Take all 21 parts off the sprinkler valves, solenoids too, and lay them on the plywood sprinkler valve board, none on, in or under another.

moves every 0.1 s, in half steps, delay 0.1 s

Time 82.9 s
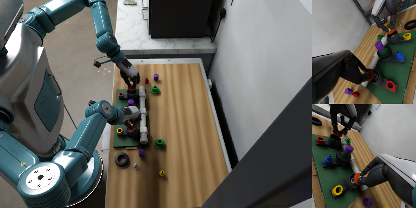C553 R488696367505600503585494553000t515536625i516556626m507543572e448630283 L485695421505600497410506543000t515464624i516443625m506456571e434630499

R555500429500526500500t501506498i501495498m500500497 L534502592500486500500e458504535
R557518426498528500500m500500497 L536516597500486500500m500500497e460508531
R555530427498528500500 L534526594500486500500
R550540437500526500500 L532536588502488500500
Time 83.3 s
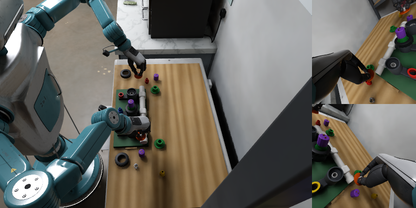C553 R499695353506600502593494536000t515536625i516556626m507544568e443630278 L492695440506600497406506534000t515464624i516444626m506456568e425630507

R544544445500526500500 L529542580502488500500m500500497
R535548456500522500500 L524546566500488498500
R526550468500520498500 L519550553500490498500
R515548479498516498500 L514550537500492500500m500499498
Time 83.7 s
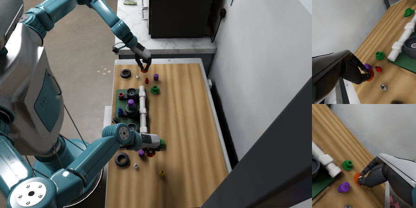C553 R508704340505600501598495518000t515536625i516556626m507544568e443636276 L498703457506600498403506525000t515464624i516444626m507456565e421636511

R509546487498514500500 L509548523500492500500e508516497
R505538492500510500500 L503542510
R502532498500506500500e507510509 L502532504
R500520500 L500522500500498500500
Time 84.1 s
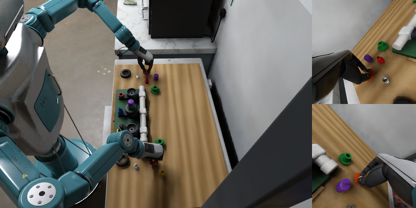C553 R510714337506600500600494508000t515536625i516556626m507544568e445641277 L501713462506600499402506520000t515464624i516444626m507455563e421640511

R500512500 L500516500
R500508500
L500502500
Lt501495498i501505498
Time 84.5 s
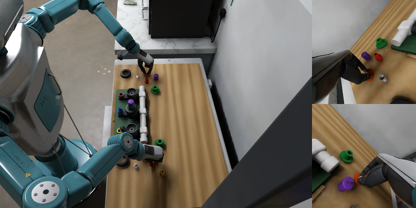C553 R511717337506600500600494506000t515536625i516556626m507544568e445642278 L501717462506600499402506520000t515464624i516444626m507455563e422641511

Lt501497499i501503499m500501502
Rt501505499i500496499 Lt501498499
R500500500t500502500i500499500 L500498500t500499500i500501500m500500501
R500498500t500499500i500501500 Lt499500500i499500500m500499499
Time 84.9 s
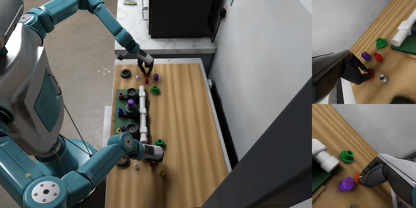C553 R511717337506600500600494506000t515536625i516557626m507544568e446642279 L501717462506600499402506520000t516465624i516443626m507456565e422641511

Rt500498500 Lt500501500i500499500
R500498500t500498500i500502500 L500498500t500501500i500498500
R500492500t500498500i500502500 L500490500t500502500i500497500m500500499
R500482500t500495500i499506500m500500501 L500480500t500505500i499494500m500501501
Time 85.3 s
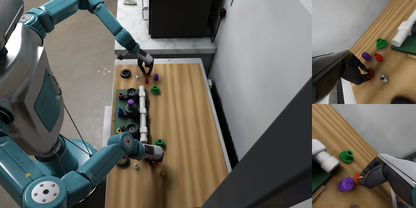C553 R510717337506600500600494506002t514534625i516558626m507543568e445642278 L501716462506600499402506520003t515466624i516441626m507455564e422641511

R500470500500502500500t500490500i499510500m500500502 L498464498494498500500t500511500i499489500m500502504
R498460502500504500500t500490500i499511500m500501504 L496450494486494499500t500512500i499487500m500501503
R495446510500508500500t501493499 L491444481476492498500m500501507
R491438521502512502500m500500502 L484448465470490500500i500496500
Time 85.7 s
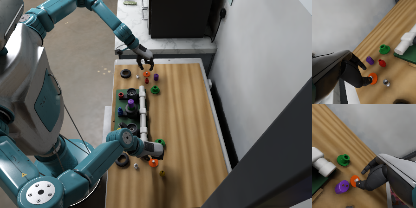C553 R510709337506600500600494504017t514524625i515569626m507544571e445639278 L500708461507599492402508516020t515477624i515429626m507456567e420639512

R483434539502516502500m500500502 L481458453466488500500m500500506
R476434555500518502500 L478468444464486500500
R472440564498518502500m500500502e529458552 L476476440464486500500e487508507
R467446570500518502500e530458564 L476480438464488498500e494508504
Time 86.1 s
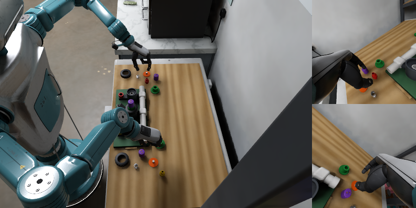C553 R506695346505600500600495492020t515522624i515571626m507544573e447633282 L496699450509594468401511504023t515480624i515427626m507457574e415639515

R465454576500518502500 L476486436464488498500e498516502
R463460580500520504500 L476490434464488500500e500530500
R463466582500520504500 L476492434464486500500e502534500
R462472584500518502500 L474496434466486500500
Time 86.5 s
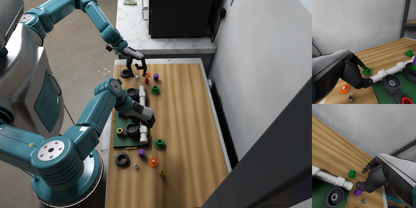C553 R499685363503600500598497478020t515522624i515571626m507544574e454624296 L490696435513583445401511492023t515480624i515427626m507457574e415643515

R462480584500518502500 L476500432466488500500
R463482582500518502500 L479500430464488498500
R463490578500516502500 L479502430464486498500
R467498572500516502500 L481506431464486500500
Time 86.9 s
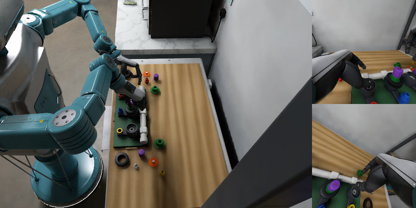C553 R491681381501600500594499465020t515522624i515571626m507544574e459621316 L485695420520566428402508480023t515480624i515427626m507457574e417652513

R472512560500514502500 L485510431464486500500e524566470
R479524547502512502500 L491512431466488498500e525570462
R488534525 L500516438474490498500e525564458
R497540508500502500500 L507522448484494499500e523552459
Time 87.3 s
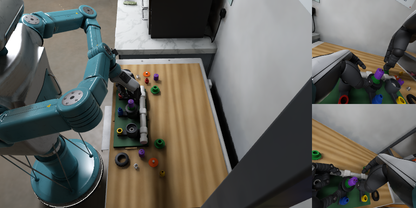C553 R485684393500600500590500456020t515522624i515571626m507544574e460622331 L482696405527547416405502470023t515480624i515427626m507457574e422667507

R500538500 L511520457492498499500e522536465
R500530500 L510516467e520524471
R500520500 L507510478e513514479
R500514500 L505508486e509508487
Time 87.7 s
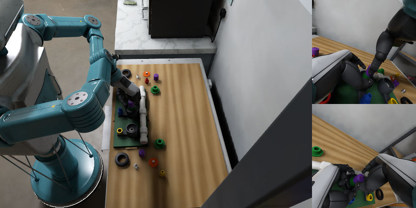C553 R485692393500600500590500456020t515522624i515571626m507544574e461626334 L485700396529542414405500468023t515480624i515427626m507457574e427675499

hold
hold
R500500500
hold
Rt500502500i500495499 Lt500497500i500504500
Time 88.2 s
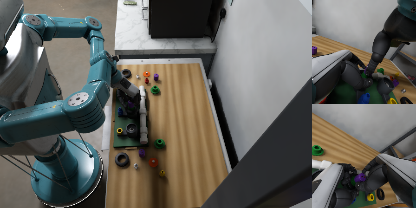C553 R485693393500600500590500456020t515522624i515571626m507544574e461627334 L485701395529542414405500468023t515480624i515427626m507457574e428676497

Rt500504500i500493499 Lt500495500i500506500
Ri500494500 Lt500495500i500506500
Rt500503500i500496500 Lt500496500i500507500
Rt500503500i501496500 Lt500496500i500507500
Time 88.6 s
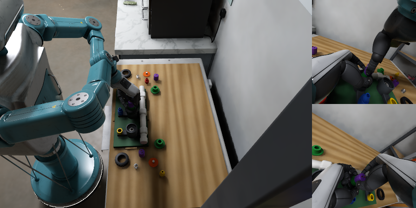C553 R485693393500600500590500456014t515526624i515565625m507544574e461627334 L485701395529542414405500468015t515475624i515433626m507457574e428676497

Rt500503500i500499500 Lt500496500i500507500
Rt501514496i502485495m500500499 Lt500500499i500503499
Rt503529489i505470486m500500497 Lt501484495i503518493m500500499
Rt505540480i509460477 Lt503468488i506532485m500500497
Ri508461478m500500497 Lt505458480i509540476
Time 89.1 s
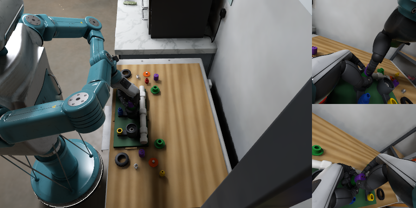C553 R485693393500600500590500456010t516528624i516562625m507544573e461627334 L485701395529542414405500468011t515473624i515438626m507456574e428676497

R500500500500498500500t505540481m500500497 Lm500500497
R500500500500484500500m500500497 Lt505459480i508540476m500500497
R500500500500466500500m500500497 Li509540476m500500497
R500500500500442500500 Lm500500497
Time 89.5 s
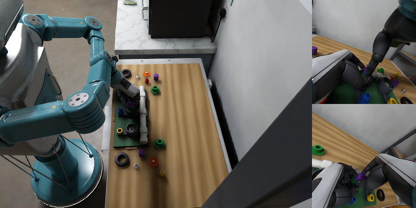C553 R485693393500600500592500460009t516529624i515562625m507544569e461627333 L485701395529542414405500468009t515471624i515439625m507456570e428676497

R500500500500418500500m500500497
R500500500502402500500 Lm500500497
R500502502502396502500t497539481m500500497
R498500504502400502500 Lm500500497
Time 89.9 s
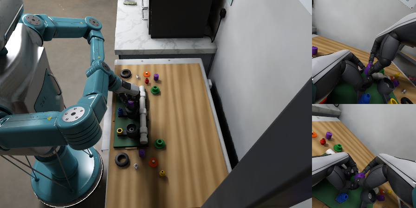C553 R485693393500600499599500514008t525530623i515562625m507544565e461626318 L485701395529543414405500468009t516472624i515439625m507456567e428676497

R498500506502412500500t492537481i509460477m500501498
R498500504502436500500
R500500502500460500500e495498484 Lm500499499
R500502502500482500500t496535483i508462479
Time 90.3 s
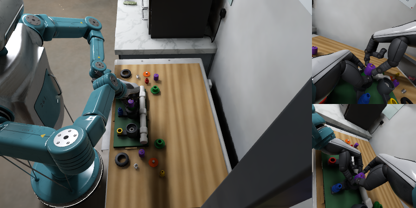C553 R485693393500600500572500569009t521530624i515563625m507545563e458628305 L485701395529542414405500468009t515472624i515439625m507456564e428676497

Rt496529487i506467484m499500499
Rt498528489i506469486
R502500498500500500500t500533486i506466483
Rt504537483i507463480
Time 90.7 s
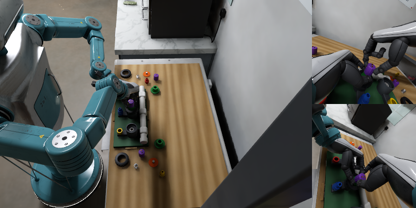C553 R485693394500600500566500575010t514528624i516562625m506545562e458627305 L485701395529542414405500468010t515472624i515439625m507455563e428676497

Rt505540480i508461477
Rt503531488i505469485 Lt503468487i506532485
Rt501511497i502489496 L498500502t501488497i502512496
Rt500499500i500501500 L498498504t500501500i500499500
